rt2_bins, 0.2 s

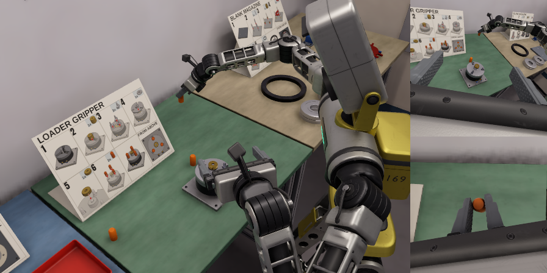R 588 -468 109, 61 -17 -77, -27 -96 0, 21. L 342 223 424, 37 -88 -30, -92 -40 5, 110. Base. Camera 306 822 990, 11 -76 -64, -99 -13 -1

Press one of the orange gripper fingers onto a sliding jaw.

0 114 158 144 128 129 150 255 128 128 128 128 128 128 0 128 128 128
